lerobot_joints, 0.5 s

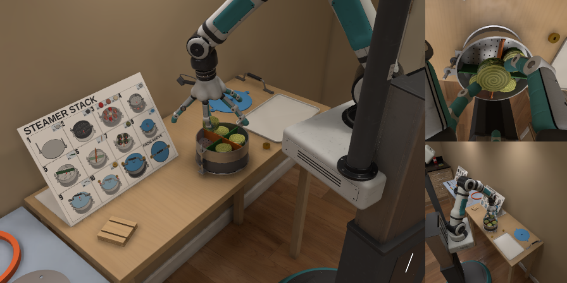R joints -35 23 114 -4 48 156, 439 253 1032, -5 -10 -99, -48 -87 11, 158, tips 0 -119 127, 31 -11 148, 69 95 129, -69 95 129, -30 -10 148. Torso joints 774. Base. Camera -522 874 1763, 68 -44 -58, -55 -83 -2
{"j1.pos": -35.1, "j2.pos": 22.7, "j3.pos": 114.2, "j4.pos": -3.7, "j5.pos": 48.5, "j6.pos": 156.3, "grip.pos": 100, "thumb_x.pos": 0.0, "thumb_y.pos": -119.1, "thumb_z.pos": 126.6, "index_x.pos": 31.2, "index_y.pos": -10.6, "index_z.pos": 148.1, "middle_x.pos": 69.1, "middle_y.pos": 94.7, "middle_z.pos": 129.5, "ring_x.pos": -68.9, "ring_y.pos": 94.6, "ring_z.pos": 129.4, "little_x.pos": -30.0, "little_y.pos": -9.7, "little_z.pos": 147.8, "t1.pos": 774.0, "forward.pos": 0.0, "left.pos": 0.0, "turn_left.pos": 0.0}

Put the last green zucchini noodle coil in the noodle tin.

{"j1.pos": -37.2, "j2.pos": 27.8, "j3.pos": 113.5, "j4.pos": -3.1, "j5.pos": 44.3, "j6.pos": 158.5, "grip.pos": 100, "thumb_x.pos": 0.0, "thumb_y.pos": -119.0, "thumb_z.pos": 126.7, "index_x.pos": 17.2, "index_y.pos": -8.9, "index_z.pos": 143.0, "middle_x.pos": 68.5, "middle_y.pos": 95.2, "middle_z.pos": 129.5, "ring_x.pos": -68.7, "ring_y.pos": 94.7, "ring_z.pos": 129.3, "little_x.pos": -16.4, "little_y.pos": -9.2, "little_z.pos": 142.9, "t1.pos": 774.0, "forward.pos": -0.1, "left.pos": 0.1, "turn_left.pos": 0.0}
